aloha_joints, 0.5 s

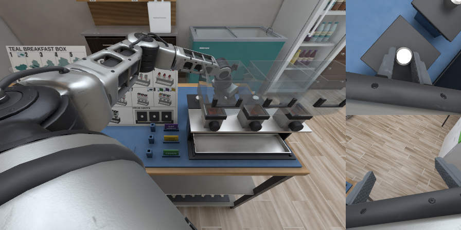R joints 124 76 -82 131 -114 102 -136, 414 -356 462, 77 -36 -53, -18 -92 36, 110. L joints 86 36 -106 68 82 -44 -157, 646 230 101, 49 -12 -87, -26 -97 -1, 29. Torso joints 487. Base. Head 45 46. Camera 97 57 511, 49 49 -72, 71 -71 0
[1.508, 0.632, -1.851, 1.187, 1.428, -0.765, -2.734, 0.26, 2.166, 1.320, -1.423, 2.283, -1.987, 1.774, -2.379, 1.00, 0.487, 0.000, 0.000, 0.000, 0.785, 0.802]

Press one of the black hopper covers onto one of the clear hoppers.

[1.548, 0.654, -1.835, 1.224, 1.436, -0.810, -2.734, 0.17, 2.167, 1.320, -1.423, 2.284, -1.987, 1.774, -2.379, 1.00, 0.487, 0.000, 0.000, 0.000, 0.785, 0.802]
